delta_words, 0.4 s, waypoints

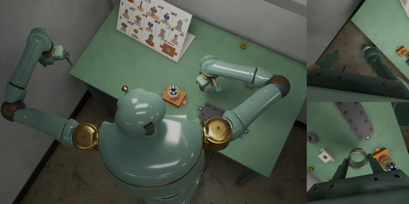R 122 1528 626, 0 100 0, -78 0 -63, 58. L -539 1298 657, 0 100 0, 100 0 0, 110. Base. Camera 2548, -9 94 34, 100 9 0

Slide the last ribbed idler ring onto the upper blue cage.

R left 155 up 38 away 4 tipaway 0 close 10 L right 0 tipaway 0 B500500500
